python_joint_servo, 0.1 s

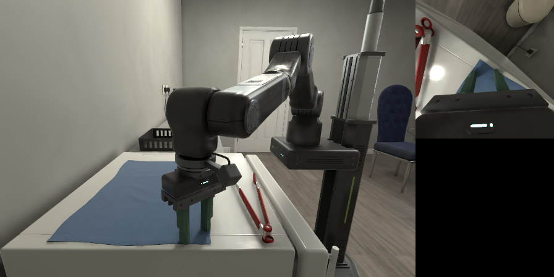R joints -56 77 25 0 78 106, 532 589 864, 0 0 -100, 76 65 0, 40. Torso joints 481. Camera 515 920 1124, -1 -97 -24, -100 1 1
arm.servo_j([-0.982, 1.337, 0.435, -0.003, 1.367, 1.843])
arm.gripper.move(0.040)
torso.move(0.481)

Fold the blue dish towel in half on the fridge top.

arm.servo_j([-0.980, 1.336, 0.439, -0.003, 1.365, 1.842])
arm.gripper.move(0.030)
